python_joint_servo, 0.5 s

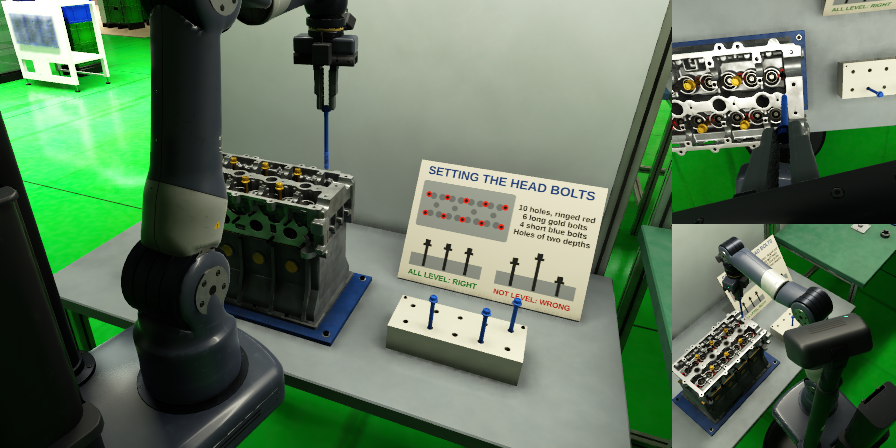R joints -9 20 64 0 96 -15, 488 68 465, 1 0 -100, 41 -91 1, 12. Torso joints 472. Base. Camera -267 -494 718, 71 51 -48, 58 -81 1
arm.servo_j([-0.158, 0.342, 1.114, -0.005, 1.680, -0.269])
arm.gripper.move(0.012)
torso.move(0.472)
base.move(0.000, 0.000, 0.000)

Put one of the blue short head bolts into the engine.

arm.servo_j([-0.434, 0.397, 1.042, 0.000, 1.698, 0.007])
arm.gripper.move(0.000)
